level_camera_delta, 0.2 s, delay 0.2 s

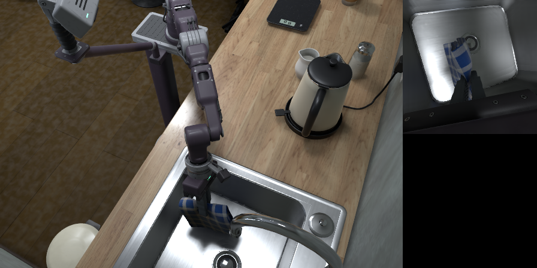R -37 892 321, 4 93 -37, -45 -31 -84, 9. Camera 1807, -4 84 54, 100 5 0

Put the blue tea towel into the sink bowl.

R499582500500500500496
